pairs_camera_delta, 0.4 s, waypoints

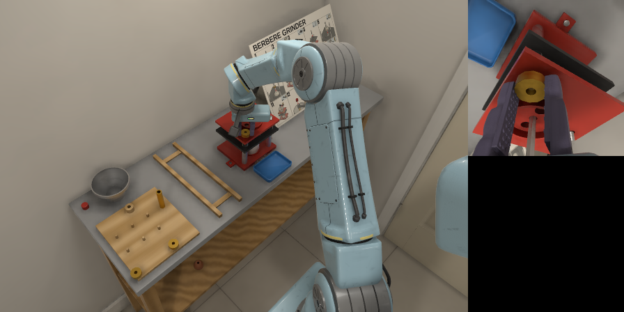R 21 -73 1082, 0 67 74, -100 -1 1, 25. Base. Camera 1705, 0 -67 -74

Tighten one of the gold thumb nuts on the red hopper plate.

position x=+3 y=-6 z=+5 rotation rx=+0.0 ry=+26.0 rz=+28.9 grip=-25 | base forward=+0 left=+0 turn_left=+0.0
